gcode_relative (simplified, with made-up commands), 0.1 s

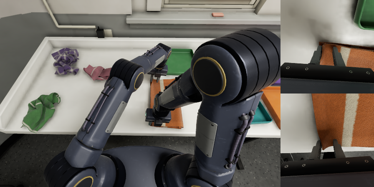R 297 -71 25, 1 10 -99, -4 -99 -11, 30. L 586 -91 25, 0 10 -100, -5 -99 -10, 29. Base. Head 0 56. Camera 44 -1 681, 56 0 -83, 0 -100 0

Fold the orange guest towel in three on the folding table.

T1 G91 G1 X0.1 Y-0.9 Z-0.1 A0.4 B0.0 C0.0 S27.3
T2 G91 G1 X-0.3 Y-0.3 Z0.2 A0.1 B0.0 C0.0 S25.6
